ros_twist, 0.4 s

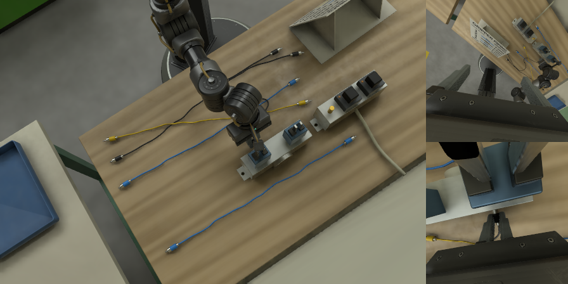R 421 -431 41, 22 -12 -97, -47 -88 0, 12. L 455 2 572, 0 0 -100, 0 -100 0, 110. Base. Camera 535 -691 1111, -19 18 -96, 87 48 -8

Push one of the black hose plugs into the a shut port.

right_twist: {linear: {x: 0.006, y: -0.001, z: 0.001}, angular: {x: 0.00, y: 0.00, z: 0.00}}
right_gripper: {position: 0.000}
left_twist: {linear: {x: 0.000, y: 0.000, z: 0.000}, angular: {x: 0.00, y: 0.00, z: 0.00}}
left_gripper: {position: 0.110}
cmd_vel: {linear: {x: 0.000, y: 0.000}, angular: {z: 0.000}}
